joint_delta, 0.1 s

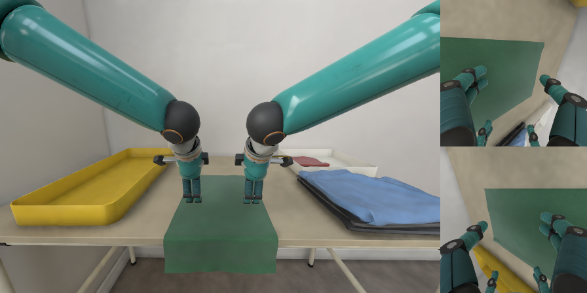R joints 100 40 -103 92 46 -56 -82, 616 -80 78, 64 0 -77, -77 1 -64, 90, tips 0 -54 146, 12 53 147, -12 53 147. L joints 103 37 -107 90 49 -53 -81, 619 68 79, 63 -1 -77, 77 -1 63, 90, tips 0 54 145, 12 -53 146, -12 -53 147. Torso joints 467. Base. Head 0 14. Camera 201 0 287, 97 0 -25, 0 -100 0

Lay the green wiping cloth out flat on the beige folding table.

R496481503432520532460499t500501500i500501500m500500500 L491478503430516530461501t500500500i500500500m500500500 B500500500
